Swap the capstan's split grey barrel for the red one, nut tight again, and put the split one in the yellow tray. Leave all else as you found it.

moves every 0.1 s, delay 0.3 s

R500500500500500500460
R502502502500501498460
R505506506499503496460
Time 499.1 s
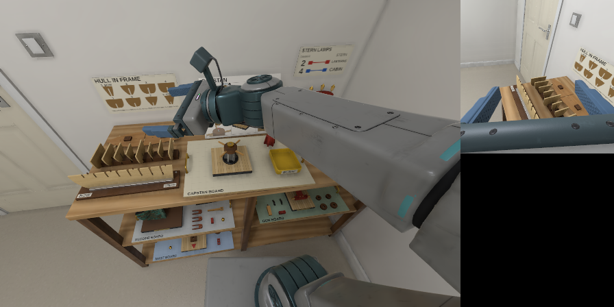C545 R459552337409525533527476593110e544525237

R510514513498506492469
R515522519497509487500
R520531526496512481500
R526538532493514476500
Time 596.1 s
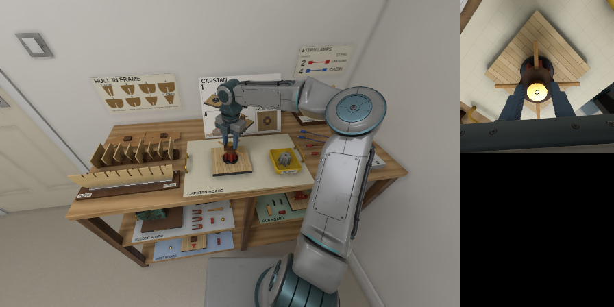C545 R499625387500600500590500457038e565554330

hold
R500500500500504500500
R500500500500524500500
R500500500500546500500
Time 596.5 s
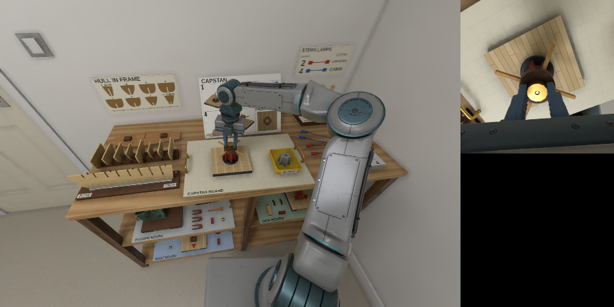C545 R499626387500600500597500475027e566556331

R500500500500559500500e486482488
R500500500500561500500
R500500500500561499500
R500500500500561499500e483484489
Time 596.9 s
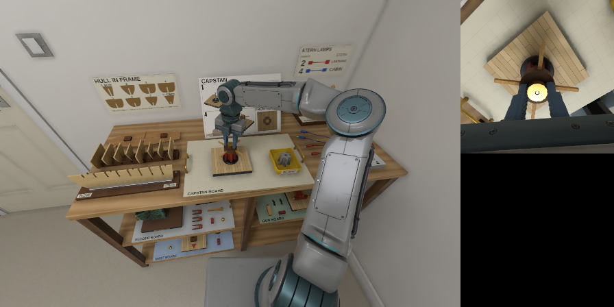C545 R499626387500600500578500437027e562551328

R500500500500561499500
R500500500500561500500
R500500500500561500500
R500500500500561500500e483490491
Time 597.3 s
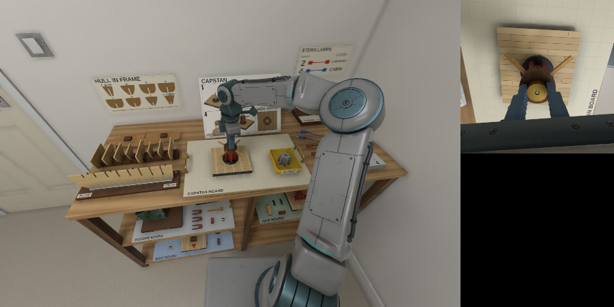C545 R499626387500600500502500400027e555544323

R500500500500561499500
R500500500500561499500
R500500500500561499500
R500500500500560500500e486494493
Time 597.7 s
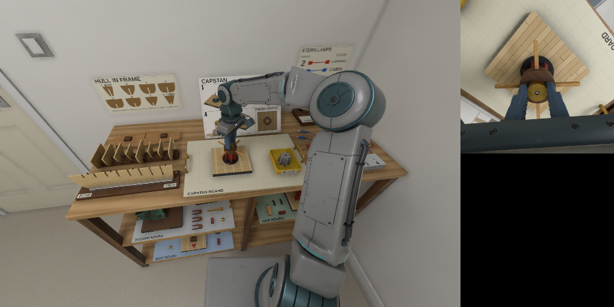C545 R499626387500600500425500433027e548540319

R500500500500560499500
R500500500500557499500
R500500500500537499500
R500500500500515500500
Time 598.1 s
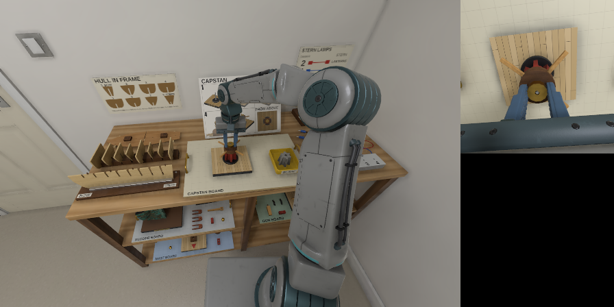C545 R499626387500600500401500513027e541537316

hold
hold
R500500500500508500500
R500500500500517500500
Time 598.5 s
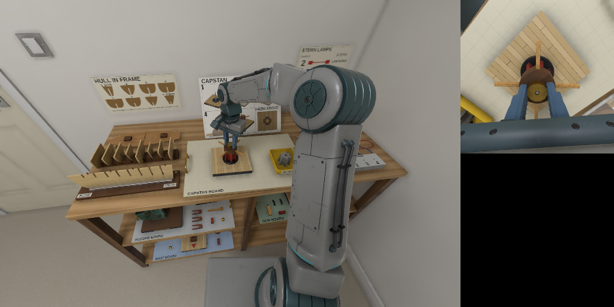C545 R499626387500600500416500554027e538536315

R500500500500522500500
R500500500500522500500
R500500500500522500500e498500499
R500500500500522500500
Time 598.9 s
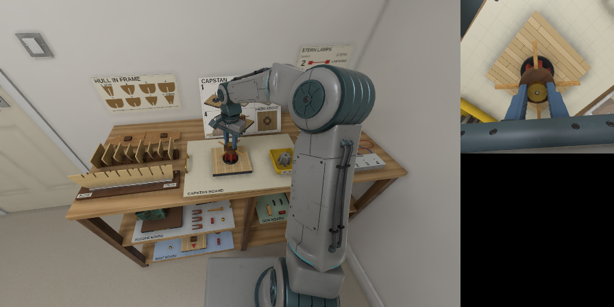C545 R499626387500600500425500566027e537536314

R500500500500522500500
R500500500500521499500
R500500500500522499500
R500500500500521500500
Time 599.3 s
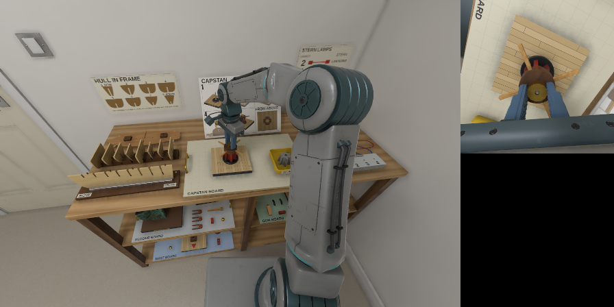C545 R499625387500600500449500586027e536535313

R500500500500516500500
R500500500500511500500
R500500500500509500500
R500500500500499500500
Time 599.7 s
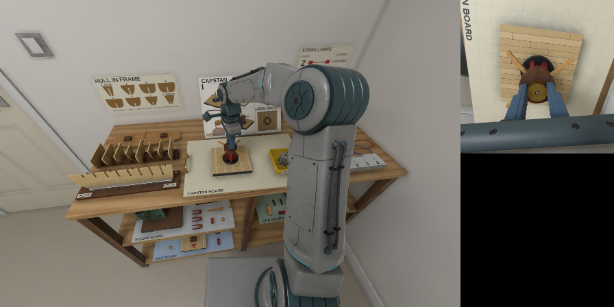C545 R499625387500600500476500597027e534535313

hold
hold
hold
hold
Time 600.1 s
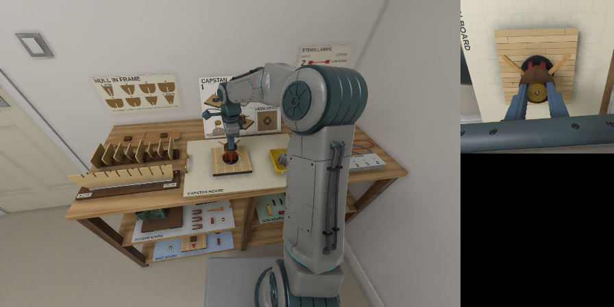C545 R499625387500600500481500598027e534535313

R500500500500499500523
hold
hold
hold
R500499500500501500500
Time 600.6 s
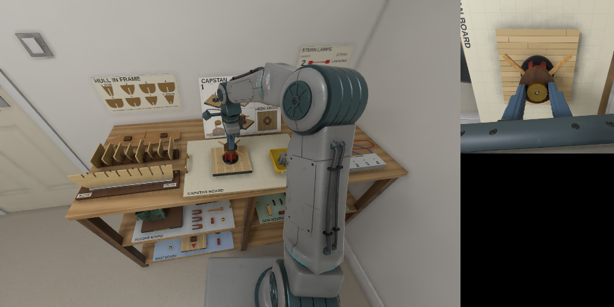C545 R499625387500600500480500598050e534535313

R500492500500507500500
R500484499500515500500
R502476495503527502500
R503472490508537505500
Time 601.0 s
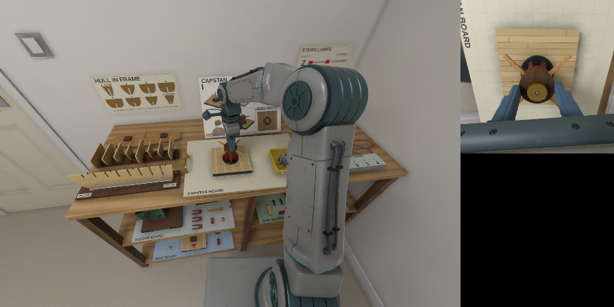C545 R499624387500600500483500599050e533534312

R506476479516545511500
R509483469523548517500
R512486463526548523500
R512487463525546528500
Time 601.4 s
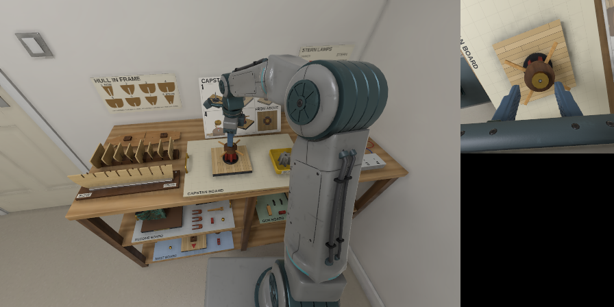C545 R500615383495599513531490594050e533527297

R511489467522539528500
R510491472518531525500
R507493480512521519500
R505496488507513513500
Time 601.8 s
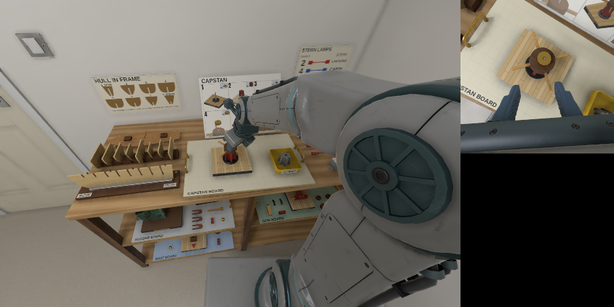C545 R505609369482583553585486550050e533521261

R502498495503506507500
R501499498
R500500500500500500500
hold
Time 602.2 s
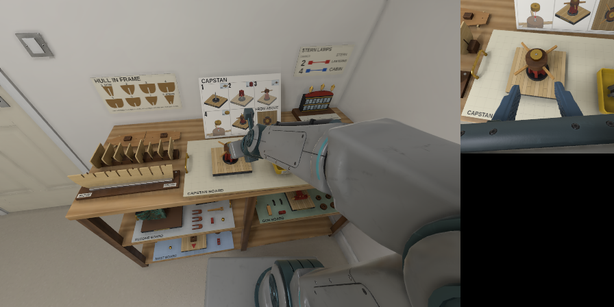C545 R507607362480571567596500529050e534522248

hold
hold
hold
hold
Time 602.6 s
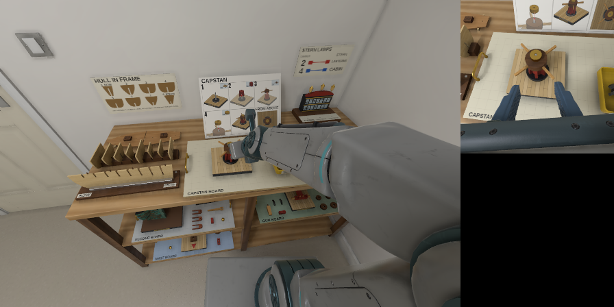C545 R507607362480571568596500529050e534522248

hold
hold
hold
hold
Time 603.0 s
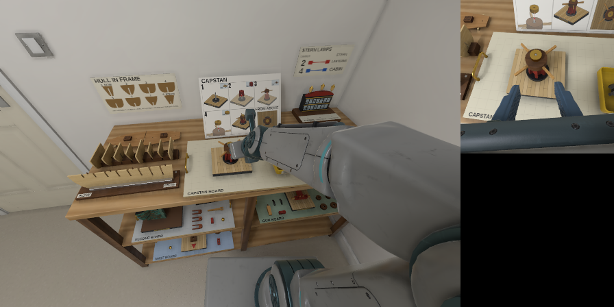C545 R507607362480571568596500529050e534522248

hold
hold
hold
hold
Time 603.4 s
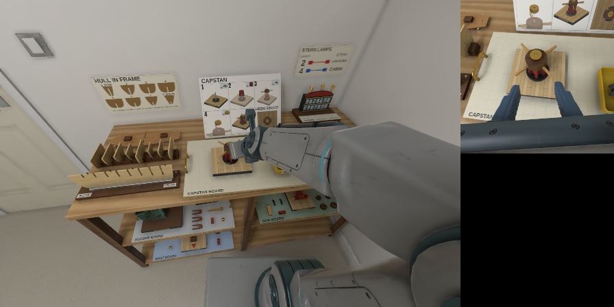C545 R507607362480571567596500529050e534522248

done
